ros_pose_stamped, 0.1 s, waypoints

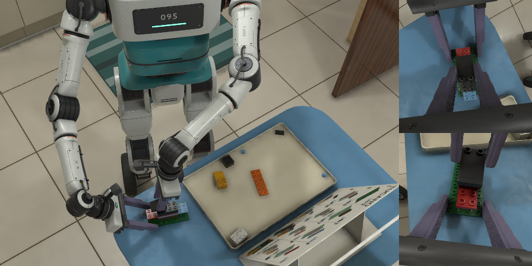R 549 -125 17, -5 73 -68, 100 7 0, 62. L 545 -93 105, 1 -18 -98, -100 -7 0, 30. Base. Camera 1241 -133 1462, -56 12 -82, 18 98 3
right_pose: {position: {x: 0.5486, y: -0.1247, z: 0.0169}, orientation: {x: -0.626, y: -0.670, z: -0.273, w: 0.291}}
right_gripper: {position: 0.0623}
left_pose: {position: {x: 0.5447, y: -0.0928, z: 0.1046}, orientation: {x: 0.729, y: -0.678, z: 0.067, w: 0.062}}
left_gripper: {position: 0.0303}
base: {forward: 0.0000, left: 0.0000, turn_left: 0.000}

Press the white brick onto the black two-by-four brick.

right_pose: {position: {x: 0.5478, y: -0.1241, z: 0.0140}, orientation: {x: -0.627, y: -0.669, z: -0.273, w: 0.292}}
right_gripper: {position: 0.0525}
left_pose: {position: {x: 0.5467, y: -0.0912, z: 0.0976}, orientation: {x: 0.726, y: -0.682, z: 0.065, w: 0.063}}
left_gripper: {position: 0.0000}
base: {forward: 0.0005, left: -0.0001, turn_left: 0.000}
